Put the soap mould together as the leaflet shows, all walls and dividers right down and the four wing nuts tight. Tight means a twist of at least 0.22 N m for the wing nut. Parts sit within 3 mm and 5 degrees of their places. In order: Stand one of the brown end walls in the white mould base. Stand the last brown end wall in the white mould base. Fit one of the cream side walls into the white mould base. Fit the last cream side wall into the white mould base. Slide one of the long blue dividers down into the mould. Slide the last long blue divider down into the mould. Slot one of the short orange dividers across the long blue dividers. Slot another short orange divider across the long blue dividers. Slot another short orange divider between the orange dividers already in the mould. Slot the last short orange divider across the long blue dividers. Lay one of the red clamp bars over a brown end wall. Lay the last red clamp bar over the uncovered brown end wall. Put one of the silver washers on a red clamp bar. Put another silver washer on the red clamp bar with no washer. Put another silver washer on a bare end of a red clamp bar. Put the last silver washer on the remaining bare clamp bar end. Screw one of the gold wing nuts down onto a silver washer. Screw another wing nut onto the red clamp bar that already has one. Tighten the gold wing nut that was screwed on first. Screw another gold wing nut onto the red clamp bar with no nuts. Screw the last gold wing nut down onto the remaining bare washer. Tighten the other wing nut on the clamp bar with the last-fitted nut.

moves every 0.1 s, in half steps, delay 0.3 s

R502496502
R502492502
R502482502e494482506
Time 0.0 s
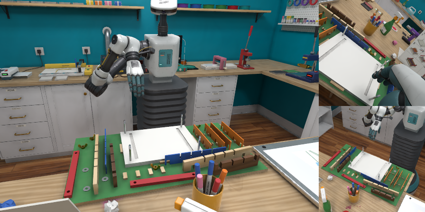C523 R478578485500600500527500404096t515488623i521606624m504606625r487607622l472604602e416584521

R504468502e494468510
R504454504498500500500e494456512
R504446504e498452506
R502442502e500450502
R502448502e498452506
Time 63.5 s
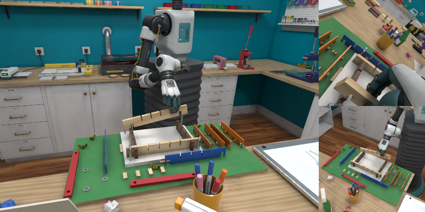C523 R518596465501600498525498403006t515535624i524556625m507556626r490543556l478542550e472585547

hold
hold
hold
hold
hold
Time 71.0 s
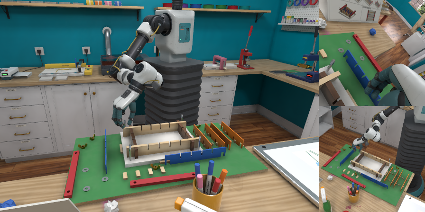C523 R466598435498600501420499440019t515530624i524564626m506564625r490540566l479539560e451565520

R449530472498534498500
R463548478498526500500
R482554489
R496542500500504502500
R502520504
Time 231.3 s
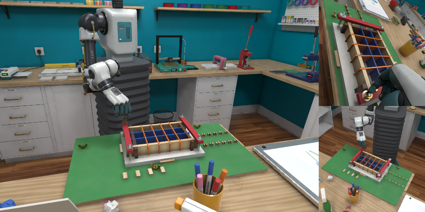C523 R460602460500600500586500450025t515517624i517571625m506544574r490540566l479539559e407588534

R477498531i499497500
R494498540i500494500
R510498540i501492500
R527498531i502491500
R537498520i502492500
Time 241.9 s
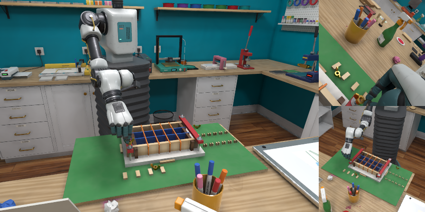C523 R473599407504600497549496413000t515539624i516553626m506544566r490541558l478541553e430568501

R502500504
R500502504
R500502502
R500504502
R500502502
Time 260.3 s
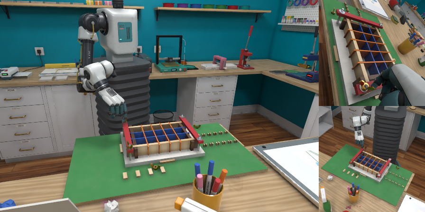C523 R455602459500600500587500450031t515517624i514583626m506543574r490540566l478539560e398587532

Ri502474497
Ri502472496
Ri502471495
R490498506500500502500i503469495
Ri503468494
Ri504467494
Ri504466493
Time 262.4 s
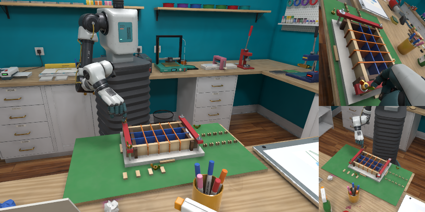C523 R455602459501600500587499450031t515517624i515583626m506543574r490540566l478539560e396587533

hold
hold
hold
R485498513
R483498517i503464491
Ri503463491
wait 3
R492500502t500507500i502486499
R500498494t500511500i502496500
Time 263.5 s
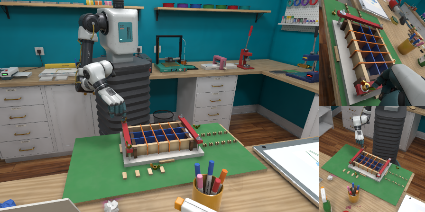C523 R455602460501600500587499450031t515517624i513582625m506543574r490540566l478539560e395587533

R506492492t500511500i502499500
R514482493t500510500i501500500
R514466495t501505498i501489499m500500499r500500499l501500499
R510454498t502520493i503472495m500500497r500500497l501500498
R504466500t504533484i505458486l501500497
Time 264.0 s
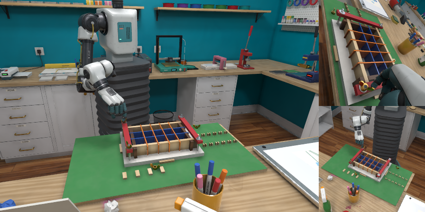C523 R455602459500600500587500450020t515527624i515582625m506543574r490540566l478539560e398587532

R502486502t499496502i499500501m500500502r500500501l500500501
Rt498487506i497508504m500500503
hold
Ri499500501
Ri500496500 B502499506
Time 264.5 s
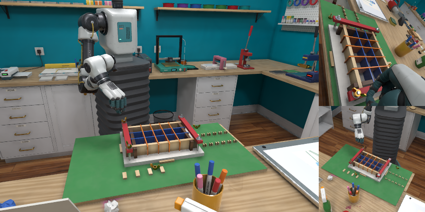C523 R457595458500600500586500450000t516543620i518560623m506543573r490540564l479539558e402586528

Rt501512496i501489497m500500499r500500499l500500499 B505498516
Rt501500500i500497500m500501500r499500500l500499500 B508496528
Rt500498500m500501500 B511494539
Ri499504502m500500501r500500501l500500501 B514492550
B517491559
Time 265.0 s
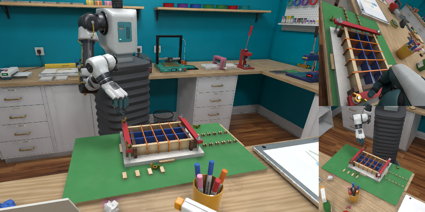C523 R461595458500600500588500453000t515538623i516558624m506543574r490540565l479539559e404586527

B520491567
B521490572
B522490576
B523490576
B523490576
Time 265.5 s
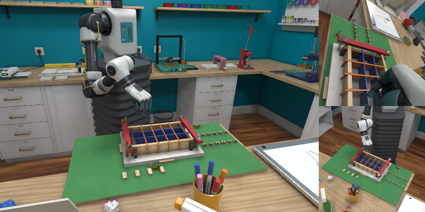C523 R488595454500600500596500473005t515532624i515561626m506544575r490540566l478539560e416586511

B521490573
B519491567
B518491561
B516492553
B512494542
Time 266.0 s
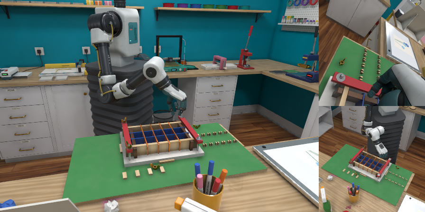C523 R525595459500600500600500501005t515532624i515561626m506544575r490540566l478539560e440586494

B509496531
B505497519
hold
hold
R498496502
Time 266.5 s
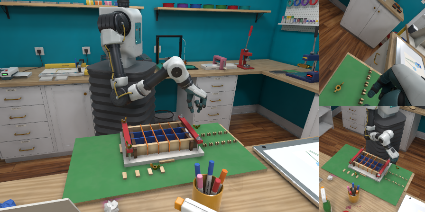C523 R545595467499600500598501518005t515532624i515561626m506544575r490540566l478539560e458586486

hold
hold
R491498484500492500500
R479498467500482500500
R466498449500474500500
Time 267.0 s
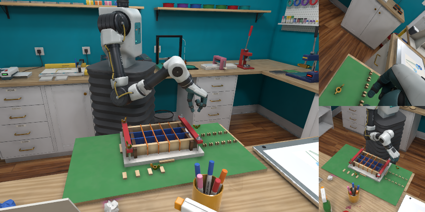C523 R545595467500600500598500518005t515532624i515561626m506544575r490540566l478539560e458586486

R458498440500468500500
R455498434500464500500
R455498434502464500500
R455498432502464500500
R457496432502464500500
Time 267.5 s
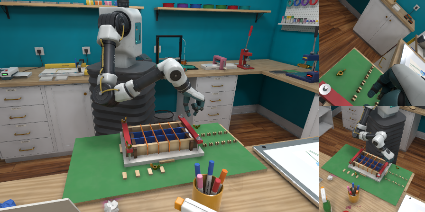C523 R536595454500600499591501541005t515532624i515561626m506544575r490540566l478539560e441572455

R457496432500464500500
R457498430500464500500
R455498428502464500500
R455498430502464500500
R455496430500464500500
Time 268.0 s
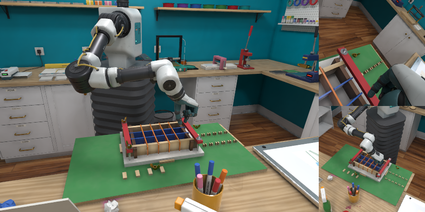C523 R524595435500600499573501568005t515532624i515561626m506544575r490540566l478539560e431544433

R457496432500464502500
R457496432500464502500
R455500432500462502500
R455510432500464502500
R457526436500466502500
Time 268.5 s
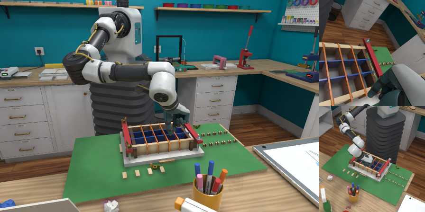C523 R514595417500600500550500586005t515532624i515561626m506544575r490540566l478539560e433539430

R470556457500474502500
R483582479498486502500
R494582496498494502500
R498562502
R500534506
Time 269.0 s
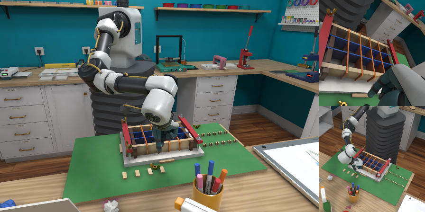C523 R504604401501600501525498597005t515532624i515561626m506544575r490540566l478539560e445546433

hold
R498498504
hold
hold
hold
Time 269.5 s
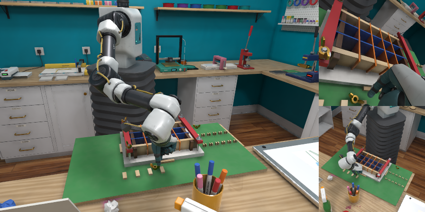C523 R503615401500600501523499597005t515532624i515561626m506544575r490540566l478539560e453553437

hold
R500496504
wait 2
R498506506
R496516508
R496522506
R498518504
R500510504
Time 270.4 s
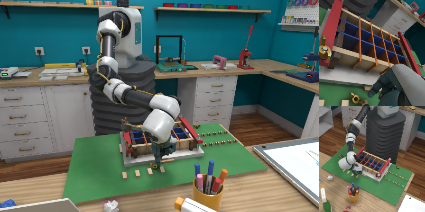C523 R503617401500600500523500597005t515532624i515561626m506544575r490540566l478539560e453553437

hold
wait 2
Rt500504500i501494500
hold
Ri501494500
Rt500504500i501494499
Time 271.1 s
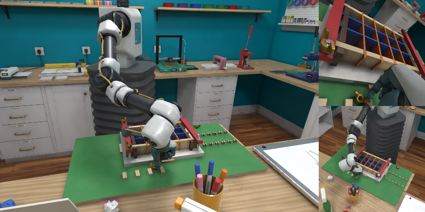C523 R503621402500600500523500597005t515532624i515561626m506544575r490540566l478539560e455555439

Ri500495499
Rt500504500
Rt500501499i500498499
Rt501505498i501494498m500500497r500500498l501500498
Rr500500497l501500497
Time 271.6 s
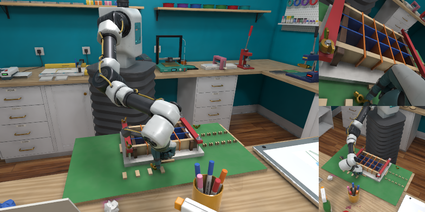C523 R503621402500600500523500597000t515537624i516554626m506544575r490540566l478539560e455555439

Rt501506498i501494498m500500497
Rm500500497r500500497l500500497
R498482504m500500497r500500497
R498458504m500500497l500500498
R498428502m500500497r500500497l500501498
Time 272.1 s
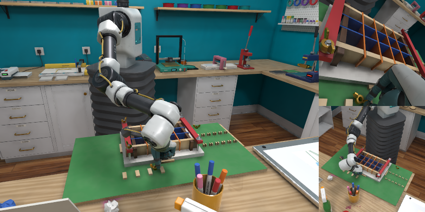C523 R503621402500600500523500597000t515538624i517552625m506544572r490540563l479539557e455555439

R498404502
R502396504500506500500m500500497r500501498l500501498
R508404508500512500500
R516428513500520500500
R523464519502530500500m500501499r499501499l500501499
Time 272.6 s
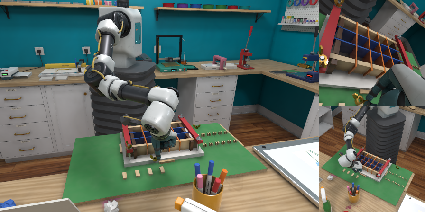C523 R503608401500600500523500597000t515538624i517552625m506544567r490540560l479540554e447549435

R527488519502536498500
R529496519500538498500
R529498519500538500500
R529498519500538500500
R529496519500536498500
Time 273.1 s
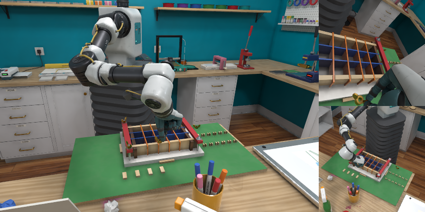C523 R507593404500600500543500590000t515538624i517552625m506544565r490542558l478541553e438539430

R527496519498536498500
R527498519498538498500
R529498519500538500500
R529496519500534498500
R525496517500530498500
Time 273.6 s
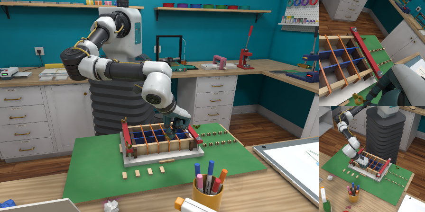C523 R515593409500600500571500571000t515538624i517552625m506545565r490542558l478541552e432534428

R516496513500522498500
R508496508
hold
hold
hold
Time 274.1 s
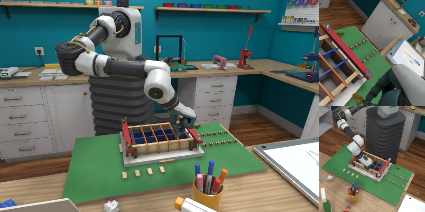C523 R521593413500600500588500547000t515538624i517552625m506545565r490542558l478541552e428530428

hold
R500498502
R500498500
R500498500
hold
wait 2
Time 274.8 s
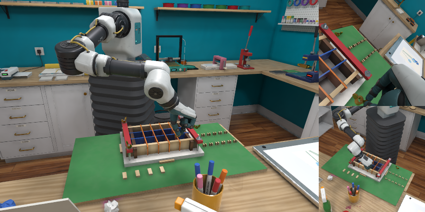C523 R522593412501600500588499547000t515538624i517552625m506545565r490542558l478541552e428530428

B499506498
R500498502500500502500 B497516494
B495527489
R499490514498500500500 B494537485
B492545482
B491552479
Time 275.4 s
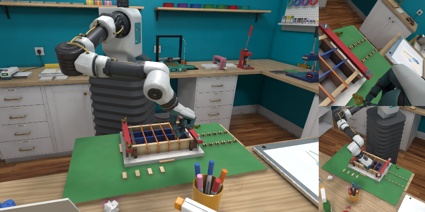C523 R521594414500600501589499546000t515538624i517552625m506545565r490542558l478541552e428531431

B491556477
R500498500 B491557477
B491556477
B491552478
B492548480
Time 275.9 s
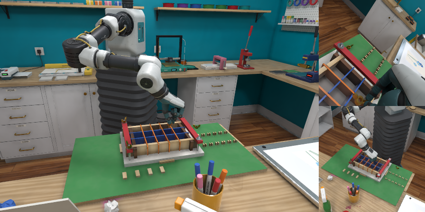C523 R514593437500600500592500540000t515538624i517552625m506545565r490542558l478541552e422530459

B493540484
B495531488
B497519492
B498508496
hold
